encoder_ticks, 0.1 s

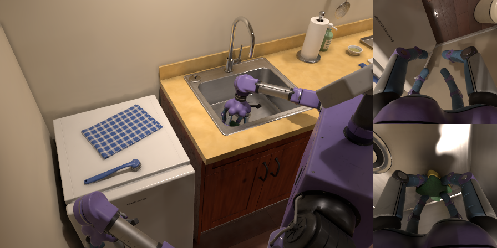R joints -4 51 90 92 -101 -46, 466 -526 770, 5 18 -98, 24 95 18, 54, tips 0 -37 178, 32 0 177, 1 37 178, -33 0 177. L joints 27 10 86 72 -140 40, 633 297 866, 7 -14 -99, -96 27 -11, 56, tips 0 38 179, 37 0 179, 0 -37 179, -37 0 179. Camera 152 626 1935, 33 -64 -70, -89 -46 0
2007,2625,3070,3096,901,1528,54,0,-37,178,32,0,177,1,37,178,-33,0,177,2352,2162,3030,2865,460,2502,56,0,38,179,37,0,179,0,-37,179,-37,0,179

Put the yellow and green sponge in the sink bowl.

2008,2624,3070,3096,899,1528,59,0,-45,179,42,0,178,0,44,178,-43,0,178,2352,2162,3029,2865,460,2502,56,0,38,178,38,0,179,0,-38,179,-38,0,179
